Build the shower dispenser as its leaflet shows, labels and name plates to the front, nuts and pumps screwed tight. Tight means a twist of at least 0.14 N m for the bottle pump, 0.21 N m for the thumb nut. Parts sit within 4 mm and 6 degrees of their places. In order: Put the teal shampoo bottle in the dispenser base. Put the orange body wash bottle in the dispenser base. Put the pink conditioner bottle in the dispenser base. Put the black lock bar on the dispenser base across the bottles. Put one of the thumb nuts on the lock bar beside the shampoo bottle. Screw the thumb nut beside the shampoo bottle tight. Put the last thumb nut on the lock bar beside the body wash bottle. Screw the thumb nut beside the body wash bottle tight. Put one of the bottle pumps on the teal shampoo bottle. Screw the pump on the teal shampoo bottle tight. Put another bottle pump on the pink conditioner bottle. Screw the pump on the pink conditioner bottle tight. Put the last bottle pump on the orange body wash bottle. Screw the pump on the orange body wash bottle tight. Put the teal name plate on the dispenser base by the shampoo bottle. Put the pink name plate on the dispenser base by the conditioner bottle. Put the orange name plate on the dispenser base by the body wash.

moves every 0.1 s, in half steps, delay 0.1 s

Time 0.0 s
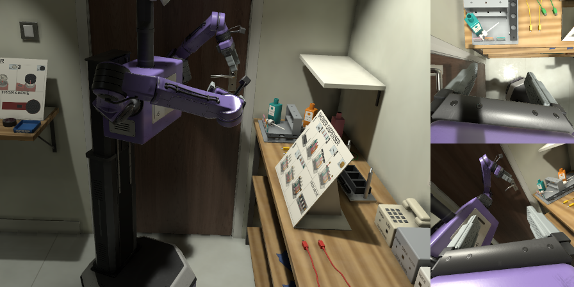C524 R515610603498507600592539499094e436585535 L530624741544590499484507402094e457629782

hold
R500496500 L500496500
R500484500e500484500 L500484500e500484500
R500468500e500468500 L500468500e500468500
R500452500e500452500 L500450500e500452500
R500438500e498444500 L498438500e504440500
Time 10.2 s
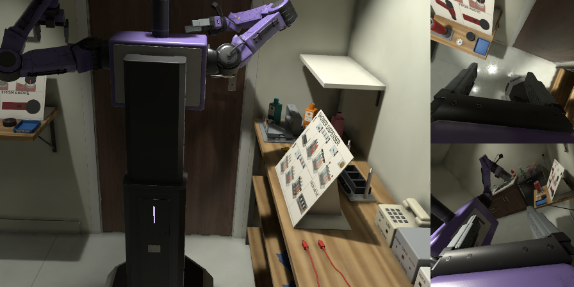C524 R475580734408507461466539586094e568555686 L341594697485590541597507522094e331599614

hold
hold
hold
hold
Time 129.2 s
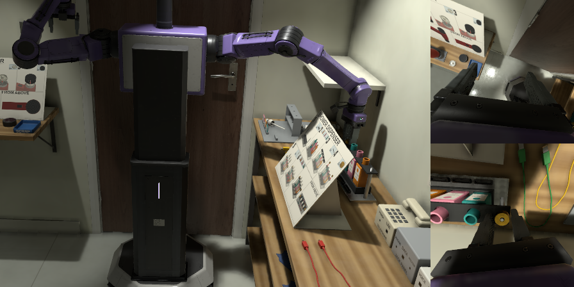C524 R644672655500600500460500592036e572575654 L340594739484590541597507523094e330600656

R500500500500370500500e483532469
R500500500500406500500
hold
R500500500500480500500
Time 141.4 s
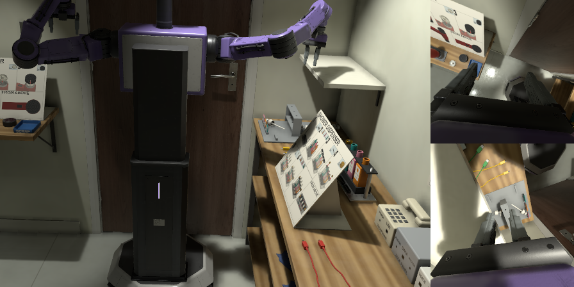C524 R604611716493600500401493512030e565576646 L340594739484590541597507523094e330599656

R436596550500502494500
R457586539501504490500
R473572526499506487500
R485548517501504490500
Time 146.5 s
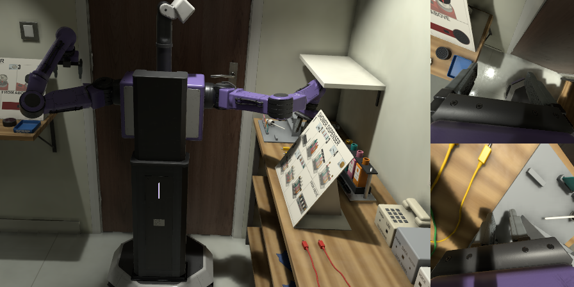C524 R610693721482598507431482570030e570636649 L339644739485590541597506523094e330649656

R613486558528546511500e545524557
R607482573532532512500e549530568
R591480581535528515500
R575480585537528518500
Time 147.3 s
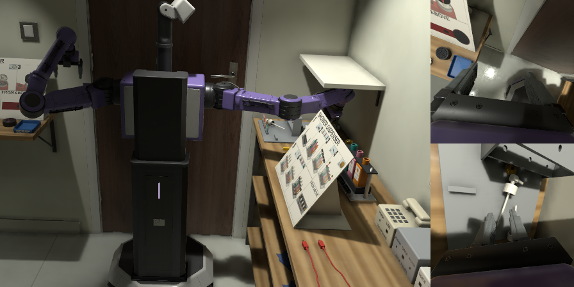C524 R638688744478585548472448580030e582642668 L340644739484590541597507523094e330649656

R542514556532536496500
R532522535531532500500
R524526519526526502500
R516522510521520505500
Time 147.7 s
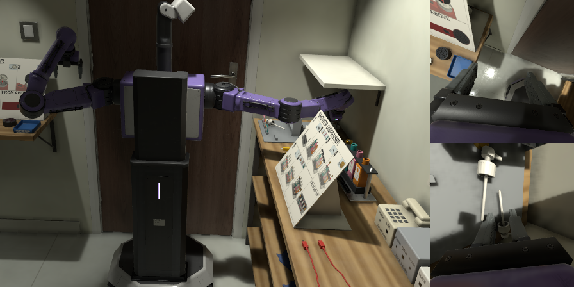C524 R645690753490575565487434574030e583646669 L340644739484590541597507523094e330649656

R509514504
R504508501508506502500
hold
R500500500502500500500
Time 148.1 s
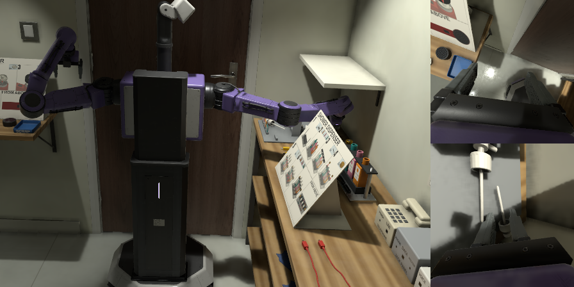C524 R647693754493570571493429570030e582649667 L340644739484590541597507523094e330649656

hold
hold
hold
R501502504494500499485
R502502509486500499500
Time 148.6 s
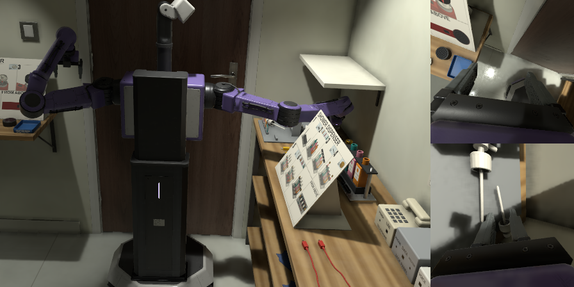C524 R647693754493570571493428569030e582649667 L340644739484590541597507523094e330649656

R505504514478500498500
R506508516473500499500
R505514522476500498500
R504522524482500498500
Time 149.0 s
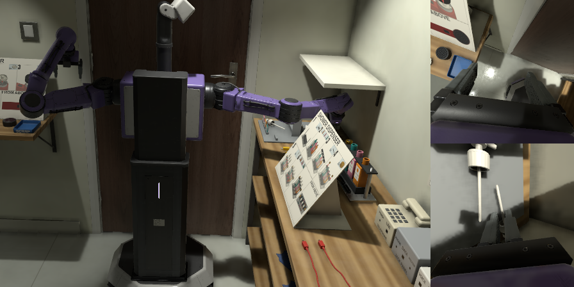C524 R647693756493576564493436576015e583646671 L340644739484590541597507523094e330649656

R501524521
R500522516
R499518512
R499514510
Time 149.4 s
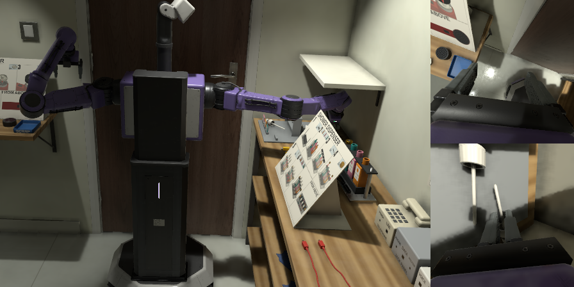C524 R648697759494581558492442581015e585645676 L340644739484590541597507523094e330649656

R500510508
hold
hold
hold
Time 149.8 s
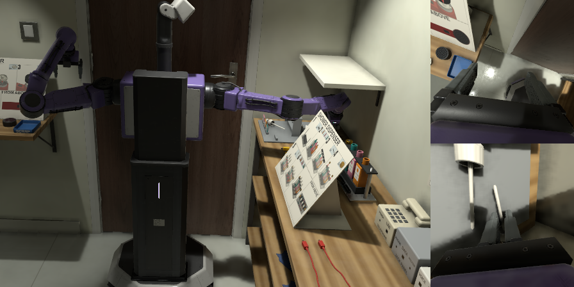C524 R648699760494581558492442581015e585645677 L340644739484590541597507523094e330649656

R500500500500500500485
hold
hold
hold
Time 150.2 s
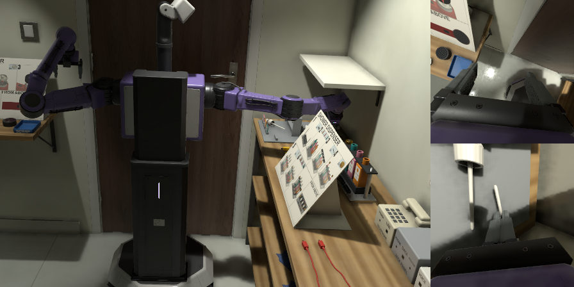C524 R648699761494581558492442581004e585645677 L340644739484590541597507523094e330649656

R498498500
R498492500
R500486500
R500476500
R500470500
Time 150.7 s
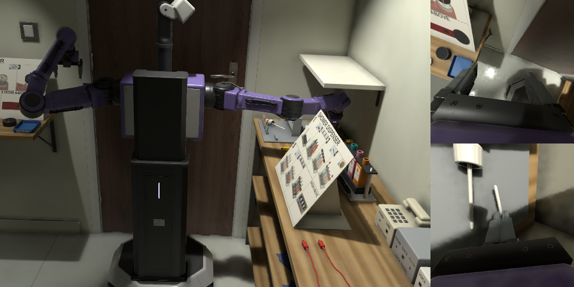C524 R648698760494581558492442581004e585645677 L340644739484590541597507523094e330649656

R500466500
R500468500
R500476500
hold
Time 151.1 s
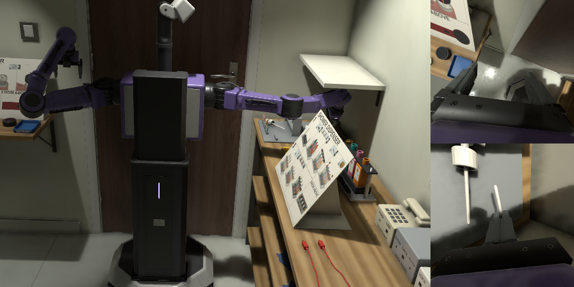C524 R648692761494581558492442581004e585644676 L340644739484590541597507523094e330649656

hold
hold
hold
R496494491496490491500
R492490482493478480500
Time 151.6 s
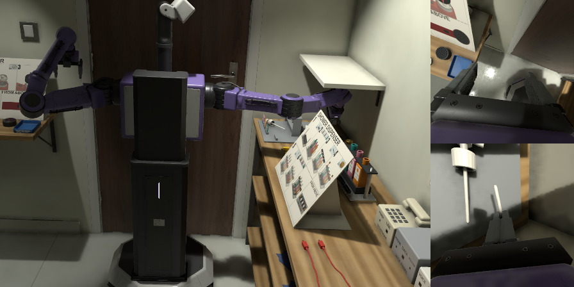C524 R648691760494581558492442581004e585644676 L340644739484590541597507523094e330649656

R491484469489460462500
R491480461489446448500e486506457
R494482457487432439500e484512457 Le499502504
R494484457484422434500
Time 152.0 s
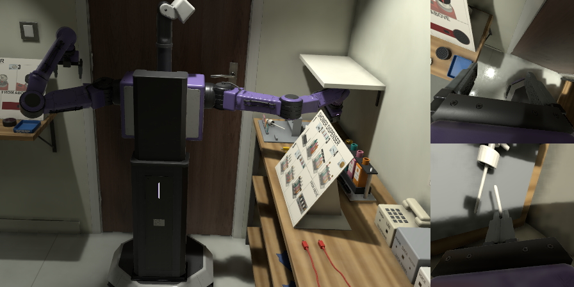C524 R646689756500585553462451579004e584644672 L340644739484590541597507523094e330649656

R491492463479416435500
R484500467474412438500
R477504469469410443500
R472508470468406448500
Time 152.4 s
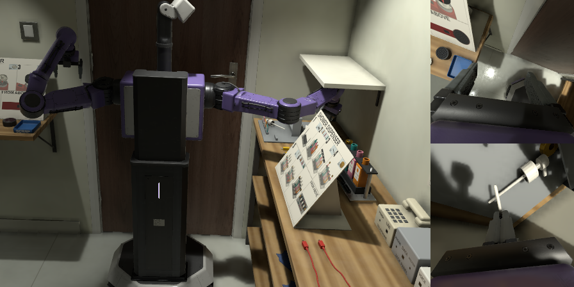C524 R645688749509589545417482552004e581646666 L340644739484590541597507523094e330649656

R471510466470402457500
R472510462474396465500e491518485
R478510455479394476500e492522490
R484508450484394483500e497524497
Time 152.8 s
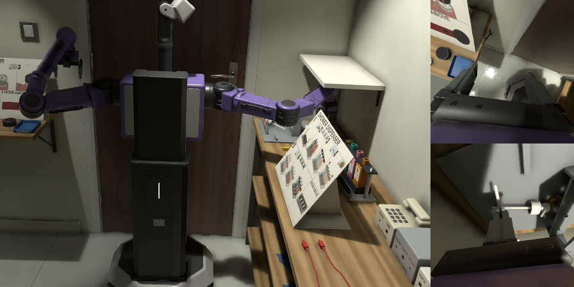C524 R640689744509593535401510500004e580647662 L340644739484590541597507523094e330649656

R487508445484396490500
R489508439485398494500
R486508434481404495500
R482508433476408496500
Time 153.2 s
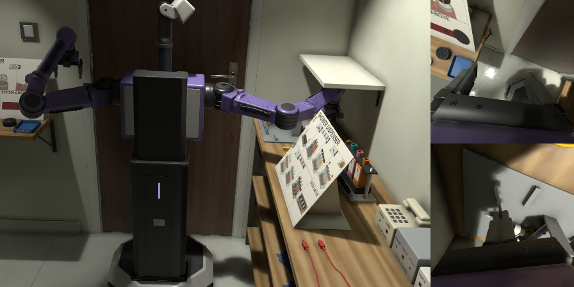C524 R638691734496596529418513444004e579650662 L340644739484590541597507523094e329649656

R472508439474412496500
R458506446473412493500
R433506462478410490500e484504473
R409504477485408488500e471520458
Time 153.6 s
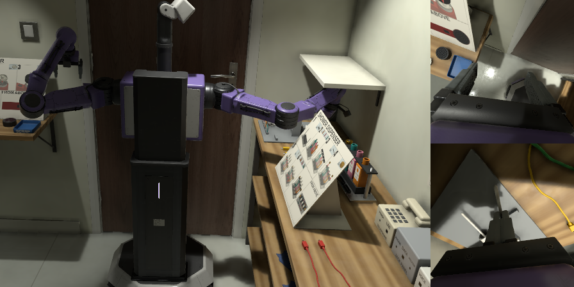C524 R633692725490599511457505410004e579649661 L340644739484590541597507523094e329649656

R390506495500414485500
R383508505514426485500
R398514511525444490500
R421518511527462492500
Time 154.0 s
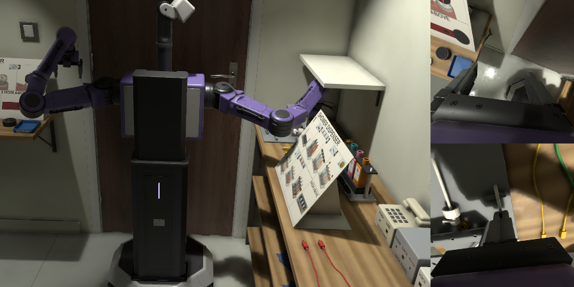C524 R618693723494600506499506400004e573654653 L340644739484590541597507523094e330649656

R452524509521478497500
R476526506
R491524504
R498520501
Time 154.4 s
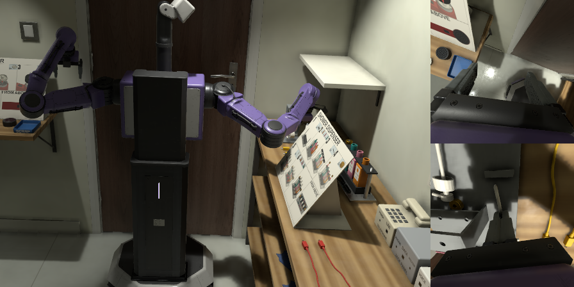C524 R608697724495598518517518403004e566664648 L340644739484590541597507523094e330649656

hold
hold
hold
R500500500500500498500
hold
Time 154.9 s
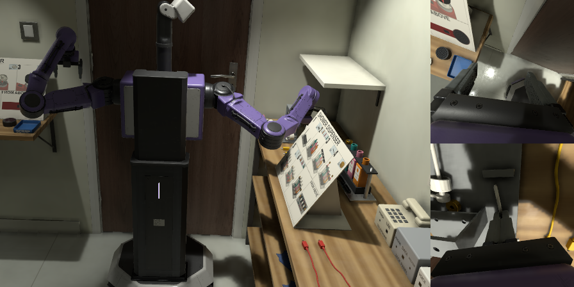C524 R608699724495598518517519403004e565665647 L340644739484590541597507523094e330649656

hold
hold
R500502500
R500504500
hold
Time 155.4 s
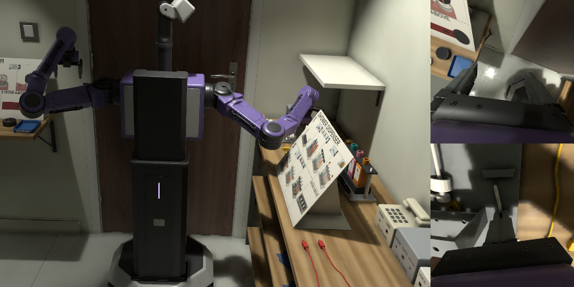C524 R608699724496598518517519403004e564666647 L340644739484590541597507523094e330649656

R500502500500500500515
R500500500500500500514
hold
hold
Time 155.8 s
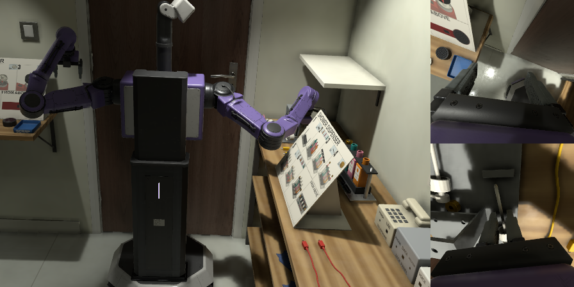C524 R608699724496598518517519403018e564666647 L340644739484590541597507523094e330649656

R500498500
R500486498
R501472494498502500500
R504462491491506494500e511472499
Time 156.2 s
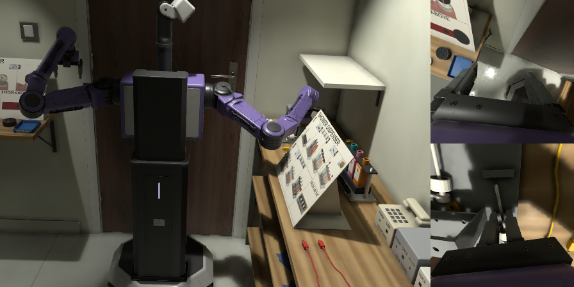C524 R608698724496598518517519403018e564666647 L340644739484590541597507523094e330649656

R507460487482512489505
R512464486471518482500
R514470487467522477500
R516474485461522474497
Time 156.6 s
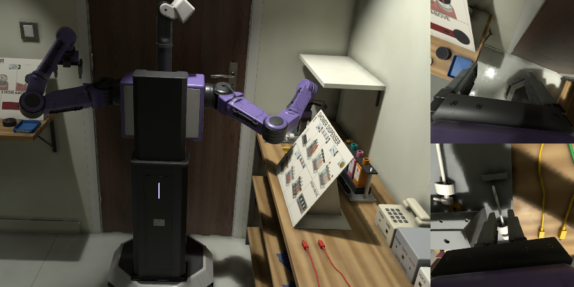C524 R610692722503600508511507401023e567659647 L340644739484590541597507523094e330649656

R516474485462522472500
R516472485460522471500
R516470487462524470500
R517468488473536466500
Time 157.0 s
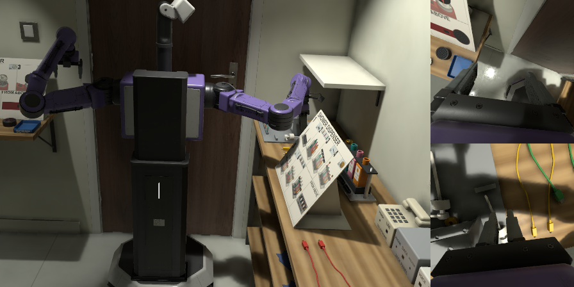C524 R612688720519597484497485401020e571647650 L340644739484590541597507523094e330649656

R518468492487552464500
R519470499504576458500
R522472510518592455500e512448528
R532472535529588450500
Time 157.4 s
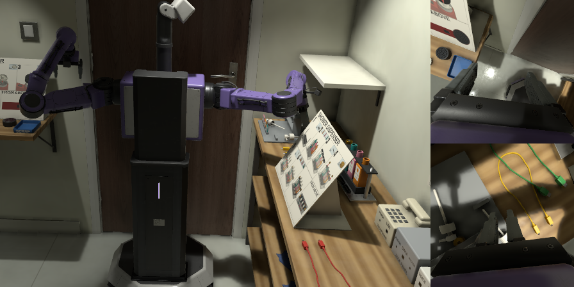C524 R615683719531590470462482409020e574635654 L340644739484590541597507523094e330649656

R544472563534568447500
R560482587531538450500
R571496601527508459500
R579528594517480482500
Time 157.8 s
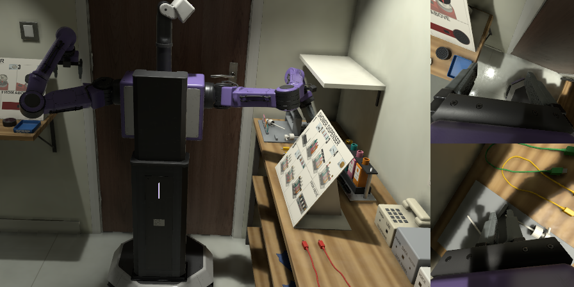C524 R623679729545585472432512428020e578631661 L340644739484590541597507523094e330649656

R577556577512460503500
R560564556513450516500
R540554539517446521500
R519534530524448519500
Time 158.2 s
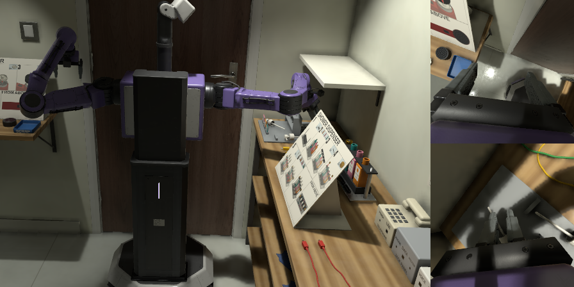C524 R634687741548587487446518418020e582638668 L340644739484590541597507523094e330649656

R504520524529452518500
R495510519533456517500
R491504518532460519500
R488504515529464524500
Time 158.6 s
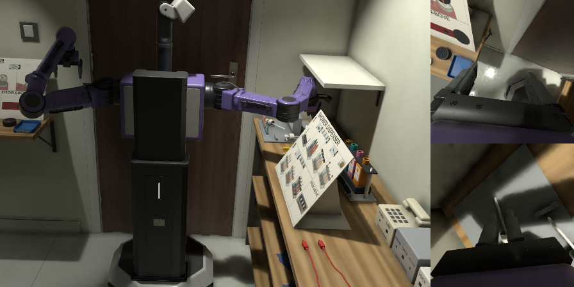C524 R635690745539591513466527410020e580643663 L340644739484590541597507523094e330649656

R485504511522470528500
R486508507514478526500
R489508503507486522500
R494506500500492515500
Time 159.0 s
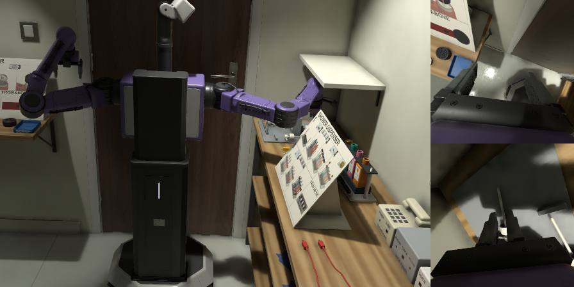C524 R633691747524593528476533409020e578648660 L340644739484590541597507523094e330649656

hold
hold
hold
hold
R505514503
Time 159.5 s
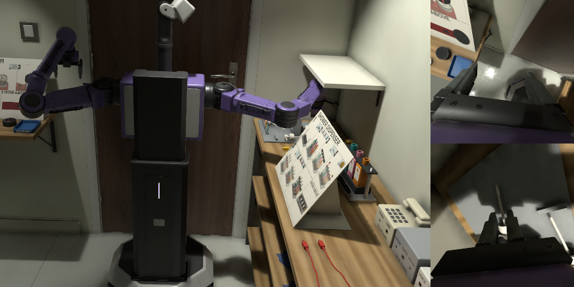C524 R632692747517594529477532408020e579648661 L340644739484590541597507523094e330649656

R508526508498498501500
R508532508
R506530510
R504524507
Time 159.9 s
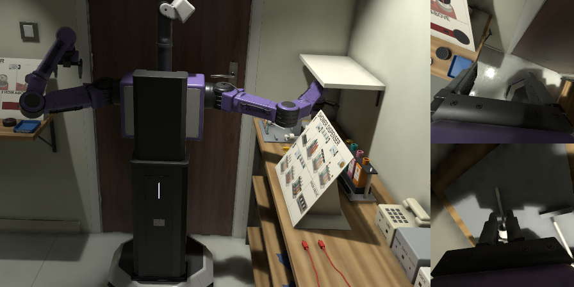C524 R633695748516595528478531408020e579648662 L340644739484590541597507523094e330649656

R503520505
hold
hold
hold
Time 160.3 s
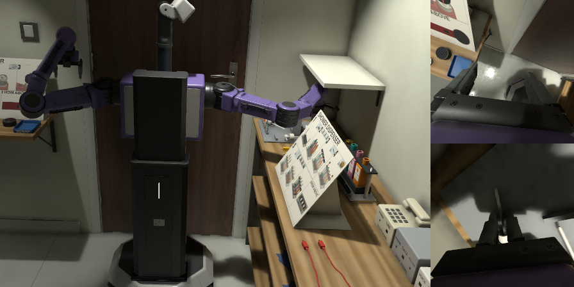C524 R634699749516595528478531407020e580649663 L340644739484590541597507523094e330649656

hold
R500500500500500500480
hold
hold
hold
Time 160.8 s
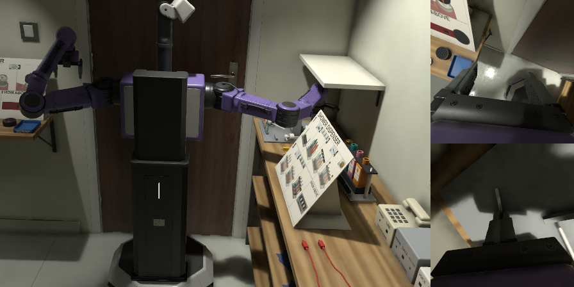C524 R634699749516595528478531407005e580649663 L340644739484590541597507523094e330649656

R500498502
R500492502
R500482500
R500472500
R500466500
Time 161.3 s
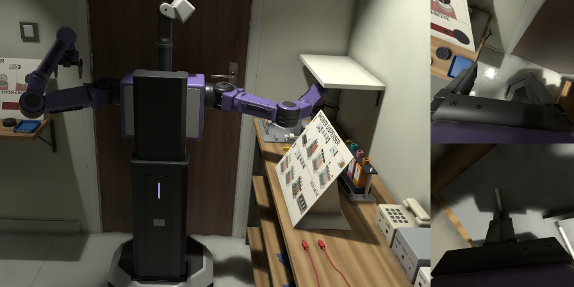C524 R634698749516595528478531407004e580648663 L340644739484590541597507523094e330649656

R500464500
R500472500
R500482500
hold
